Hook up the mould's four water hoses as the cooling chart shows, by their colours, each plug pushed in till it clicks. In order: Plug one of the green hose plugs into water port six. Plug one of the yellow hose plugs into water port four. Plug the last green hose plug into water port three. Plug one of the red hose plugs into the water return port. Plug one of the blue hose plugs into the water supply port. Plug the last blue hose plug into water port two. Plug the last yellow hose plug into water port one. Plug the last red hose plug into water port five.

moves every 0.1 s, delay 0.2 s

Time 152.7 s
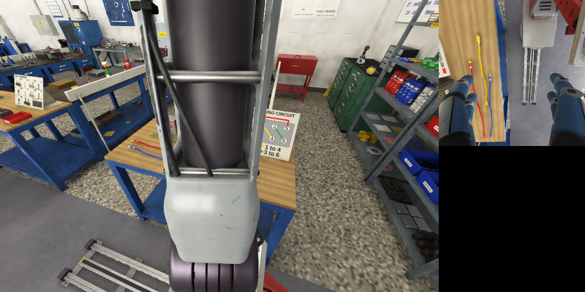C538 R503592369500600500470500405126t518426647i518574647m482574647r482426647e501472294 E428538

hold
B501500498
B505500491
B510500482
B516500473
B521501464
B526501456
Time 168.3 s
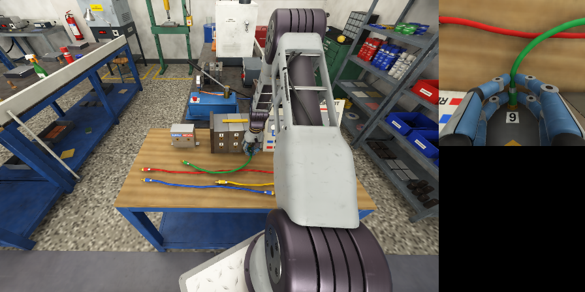C545 R545669409500600501400500492005t519491648i518511647m482514646r482488646e543525360 E475545

R500501499t500525485i500467479m500469482r500531482
R500501500t500509493i500484491m500484492r500515492
Rt500491498i500506498m500504499r500495499
Rt500484500i500514500m500511501r500487501
R500500500t500484500i500516501m500513501r500487501
Rt500491500i500511501
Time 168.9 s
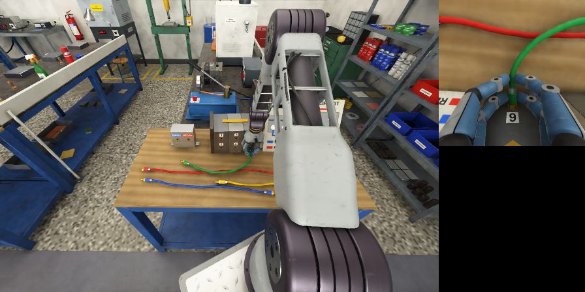C545 R545669409500600500400500492017t519483646i518516645m482518645r482483645e543525360 E475545

Rt500498500i500504500m500503500r500497500
hold
R500499500i500499500
R500494498
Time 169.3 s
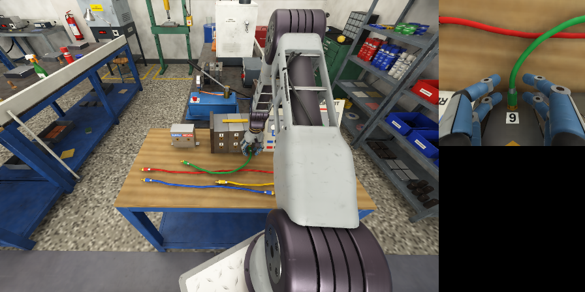C545 R545669409500600500400500492036t519474646i518526646m482526646r482474646e543525360 E475545

R499488494
R496479486500498500500
R492474480500494500500
R486479474500484500500
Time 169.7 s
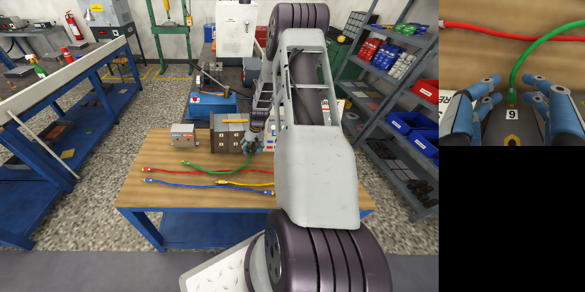C545 R544664406500600500400500490035t519474647i518525646m482526646r482474646e542520357 E475545

R480489471500475500500
R476498471499471500500
R475504473499470500500
R474508473500470500500
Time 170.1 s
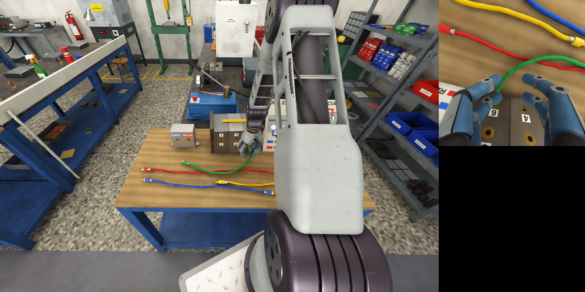C545 R536658394500600501409500459035t519474647i518525646m482526646r482474646e537511352 E475545

R475507472500470500500
R475507472500470500500
R475506473500470500500
R475506473500470500500
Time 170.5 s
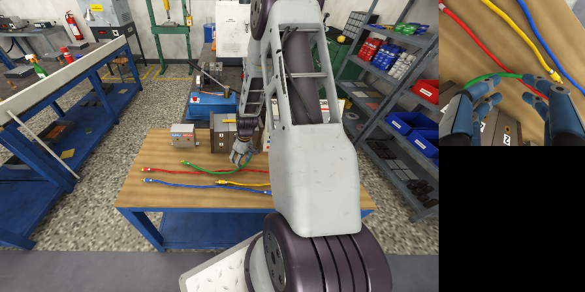C545 R526661382500600501436500423035t519474647i518525646m482526646r482474646e529509350 E475545

R476506474500470500500
R478507476499474500500
R481506480499479500500
R486504485500485500500
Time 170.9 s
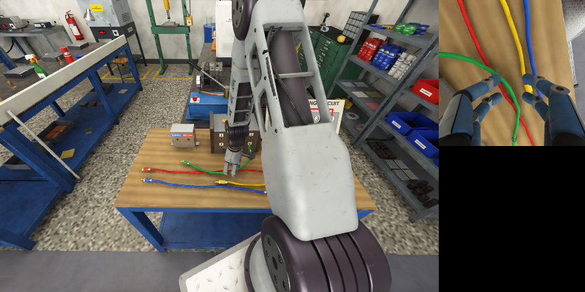C545 R515664371500600500474500403035t519474647i518525646m482526646r482474646e520509349 E475545

R490503489500490500500
R495502495
hold
hold
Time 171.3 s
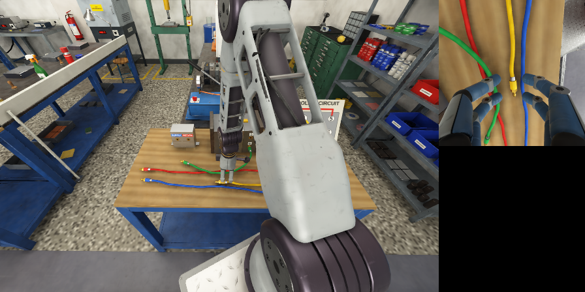C545 R511665366500600500490500401035t519474647i518525646m482526646r482474646e516510348 E475545

R500500500
hold
R500503500500499500500
R500508500500498500500t500502500i500499500m500499500r500501500
R500515500500496500500t500505500i500496500m500496500r500505500
